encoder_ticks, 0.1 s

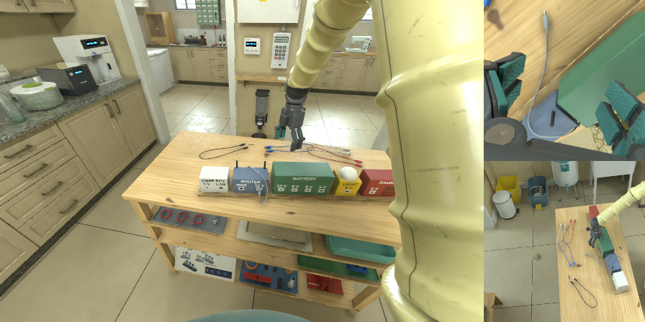R joints 144 -1 -10 96 9 -49 57, 780 -302 197, -1 1 -100, -94 -34 1, 95. Torso joints 630. Base. Camera 136 -13 631, 78 -11 -62, -14 -99 0
3686,2040,1938,3139,2145,1485,2701,95,630,0,0,2048

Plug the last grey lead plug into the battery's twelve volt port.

3656,2043,1915,3093,2159,1472,2768,95,630,0,0,2048
